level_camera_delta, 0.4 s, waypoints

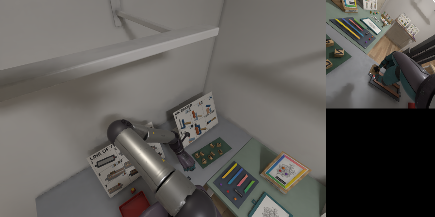R 157 872 395, 9 99 -8, 68 -12 -72, 12, tips 15 29 124, 16 67 125, 7 45 63, -10 42 56, -22 42 51. Base. Camera 980, 0 69 73, 100 0 0

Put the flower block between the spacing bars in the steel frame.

R377524375491510493488t501513496i502487496m500500501r500500500l501500500 B500500500
